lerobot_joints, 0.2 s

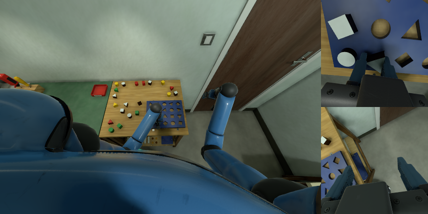R joints 0 17 113 0 -104 0, 586 -214 1030, 43 0 -90, 0 -100 0, 94. L joints -16 -4 104 0 -101 28, 398 125 827, -1 0 -100, 20 -98 0, 33. Torso joints 728. Base. Camera 95 17 1636, 48 13 -87, 25 -97 0
{"right_j1.pos": -0.3, "right_j2.pos": 17.1, "right_j3.pos": 112.8, "right_j4.pos": -0.4, "right_j5.pos": -104.2, "right_j6.pos": 0.2, "right_grip.pos": 100, "left_j1.pos": -15.8, "left_j2.pos": -3.7, "left_j3.pos": 104.4, "left_j4.pos": 0.3, "left_j5.pos": -101.2, "left_j6.pos": 27.5, "left_grip.pos": 35, "t1.pos": 727.6, "forward.pos": 0.0, "left.pos": 0.0, "turn_left.pos": 0.0}

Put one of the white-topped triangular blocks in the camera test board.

{"right_j1.pos": -0.3, "right_j2.pos": 17.1, "right_j3.pos": 112.8, "right_j4.pos": -0.4, "right_j5.pos": -104.2, "right_j6.pos": 0.2, "right_grip.pos": 100, "left_j1.pos": -15.7, "left_j2.pos": -3.8, "left_j3.pos": 103.1, "left_j4.pos": 0.3, "left_j5.pos": -99.7, "left_j6.pos": 27.5, "left_grip.pos": 0, "t1.pos": 727.6, "forward.pos": -0.1, "left.pos": -0.1, "turn_left.pos": 0.0}
